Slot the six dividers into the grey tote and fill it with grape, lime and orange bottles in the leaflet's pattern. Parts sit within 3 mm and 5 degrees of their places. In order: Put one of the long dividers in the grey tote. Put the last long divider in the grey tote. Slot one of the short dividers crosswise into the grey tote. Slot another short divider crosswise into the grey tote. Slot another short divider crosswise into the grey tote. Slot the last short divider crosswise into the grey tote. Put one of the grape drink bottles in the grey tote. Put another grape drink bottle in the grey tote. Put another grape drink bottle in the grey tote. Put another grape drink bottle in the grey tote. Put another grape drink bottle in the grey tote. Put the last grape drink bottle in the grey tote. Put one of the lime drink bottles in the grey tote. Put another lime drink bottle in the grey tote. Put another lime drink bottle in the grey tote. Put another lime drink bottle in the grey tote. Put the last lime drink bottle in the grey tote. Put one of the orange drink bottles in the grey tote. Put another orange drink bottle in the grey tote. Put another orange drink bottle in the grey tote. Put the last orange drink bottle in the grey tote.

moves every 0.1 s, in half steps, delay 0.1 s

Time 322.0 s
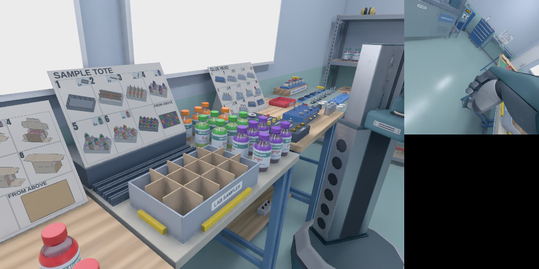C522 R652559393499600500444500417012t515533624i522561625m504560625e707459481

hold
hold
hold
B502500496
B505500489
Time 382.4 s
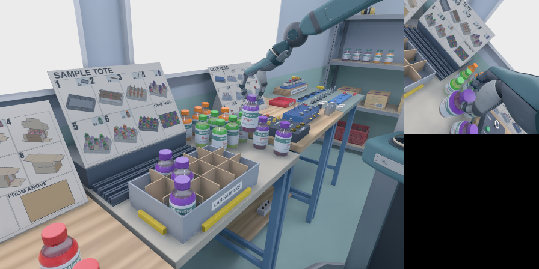C522 R545551466500600500414500551028t515524624i521568625m504567625e641460414

R453498431500482500500
R453500431500482500500
R453500431500482500500t501521494
R451498432498482501500
R450498430498484501500
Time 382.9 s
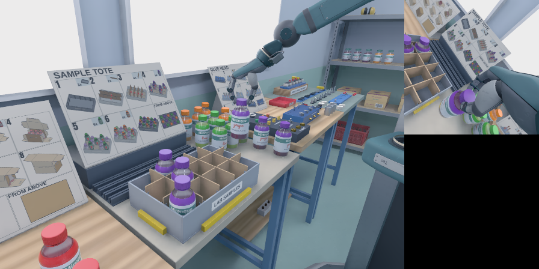C522 R533551449500600501406500535028t515524624i521568625m504567625e637460413

R452498429498484501500
R455496430500484500500
R455496432501484502500
R455498430501484502500
R453500431500484500500
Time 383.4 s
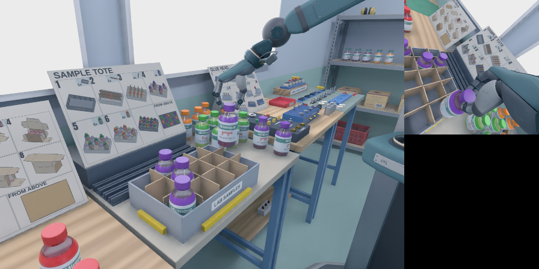C522 R521550431500600500402500520028t515524624i521568625m504567625e630462412

R454500435500486500500
R465508448498490501500
R478516465499494503500
R490516482
R498512492500498500500
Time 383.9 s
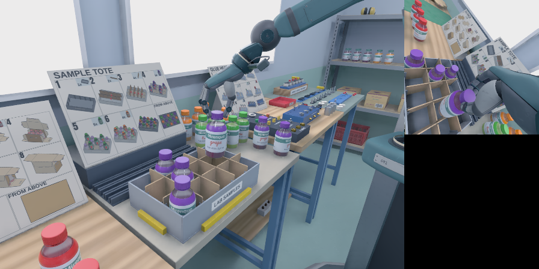C522 R512553418500600500401500511028t515524624i521568625m504567625e622465410

hold
R499500498
hold
hold
hold
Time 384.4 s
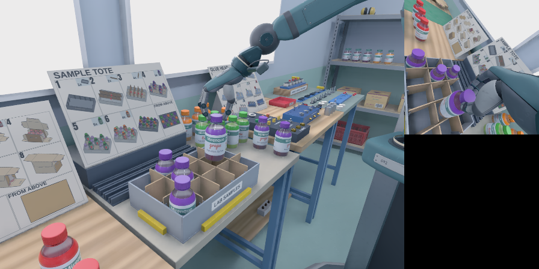C522 R512554417500600500401500510028t515524624i521568625m504567625e621465410

R499502498
R497506497
R497508497
R497508499
R500510500
